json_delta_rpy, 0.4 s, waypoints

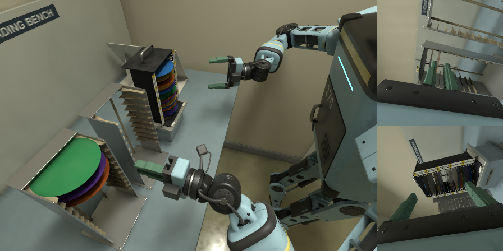R 505 -141 260, 93 37 0, 0 -1 -100, 110. L 564 355 287, 100 -1 0, 0 0 -100, 16. Base. Camera 361 543 694, 24 -64 -73, -95 -31 -4

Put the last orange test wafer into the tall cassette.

{"right": {"position": {"x": -0.1, "y": -0.1, "z": -0.3}}, "left": {"position": {"x": 31.6, "y": 63.4, "z": -0.6}, "rotation": {"roll": 0.1, "pitch": 0.0, "yaw": 0.1}}}
